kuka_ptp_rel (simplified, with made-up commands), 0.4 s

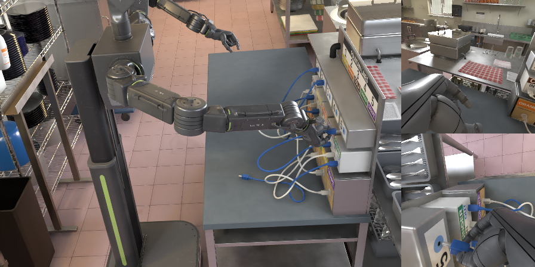R joints 88 47 -97 60 114 -41 138, 728 -295 312, 76 63 -16, -3 -20 -98, 4, tips 12 28 104, 14 51 105, 6 38 53, -9 36 47, -18 35 42. L joints 32 111 -52 133 30 -24 133, 446 364 333, 45 -54 -71, -76 -65 1, 15, tips 13 -20 104, 13 -59 105, 5 -36 63, -8 -34 55, -18 -33 50. Torso joints 821. Base. Camera 428 -1563 1178, -7 83 -55, 100 3 -9

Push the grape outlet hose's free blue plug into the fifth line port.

R: PTP_REL {A1 -1.52, A2 -3.96, A3 3.81, A4 -9.53, A5 5.07, A6 -8.50, A7 -11.07}
R: GRIP(0.0)
L: GRIP(14.2)
